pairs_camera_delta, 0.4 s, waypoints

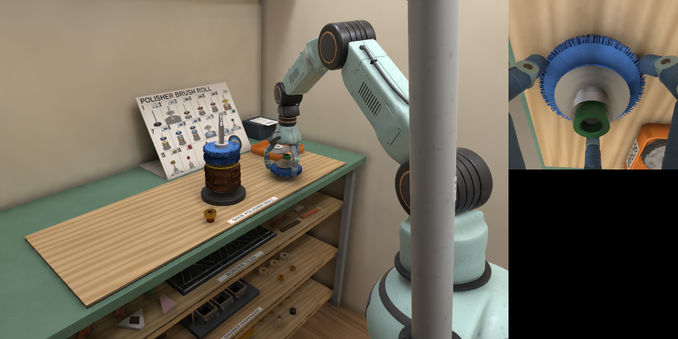R 109 -12 1260, 0 92 40, -37 -37 85, 100, tips 0 -59 147, 50 29 146, -50 28 147. Base. Camera 535, 0 -92 -40

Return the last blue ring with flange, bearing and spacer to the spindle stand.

position x=-11 y=-83 z=-44 grip=-15 thumb thumb_x=+0 thumb_y=+24 thumb_z=-2 index index_x=-31 index_y=-17 index_z=-5 middle middle_x=+31 middle_y=-17 middle_z=-5 | base forward=+0 left=+0 turn_left=+0.0
